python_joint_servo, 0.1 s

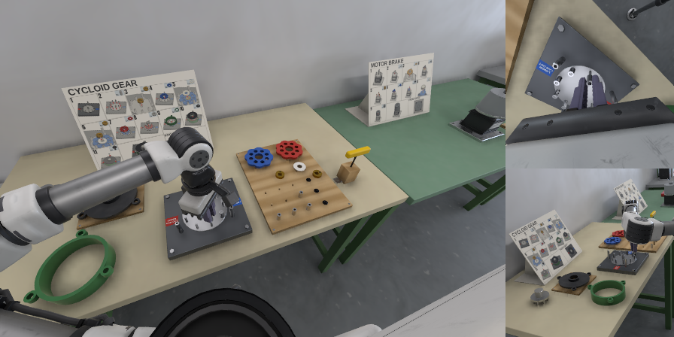R joints -68 101 80 138 75 88 59, 552 -18 70, 0 0 -100, -77 64 0, 11. Torso joints 605. Base. Camera 246 -27 535, 66 -24 -72, -34 -94 0
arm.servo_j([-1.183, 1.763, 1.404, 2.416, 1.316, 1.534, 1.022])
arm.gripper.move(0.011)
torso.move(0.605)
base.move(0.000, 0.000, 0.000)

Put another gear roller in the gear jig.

arm.servo_j([-1.185, 1.759, 1.417, 2.419, 1.329, 1.530, 1.023])
arm.gripper.move(0.000)
